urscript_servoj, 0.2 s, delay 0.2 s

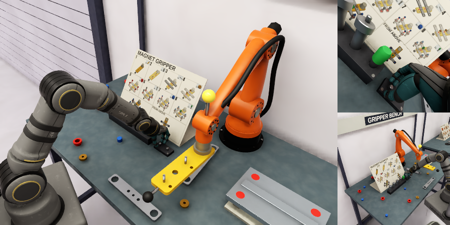R joints -5 29 6 109 15 5 -21, 541 109 27, 0 0 -100, 96 27 0, 23, tips 13 22 105, 18 57 105, 3 57 105. Torso joints 552. Base. Camera 146 -597 782, 42 68 -60, 86 -52 1
servoj([-0.0885, 0.5118, 0.0997, 1.9088, 0.2609, 0.0807, -0.3705])
rq_move(182)
set_thumb([0.013, 0.022, 0.105])
set_index([0.018, 0.057, 0.105])
set_middle([0.003, 0.057, 0.105])
set_torso([0.552])
set_base([0.000, 0.000, 0.0000])

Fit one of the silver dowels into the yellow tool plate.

servoj([-0.0878, 0.5139, 0.1013, 1.9095, 0.2607, 0.0778, -0.3712])
rq_move(219)
set_thumb([0.013, 0.029, 0.105])
set_index([0.018, 0.052, 0.105])
set_middle([0.003, 0.052, 0.105])
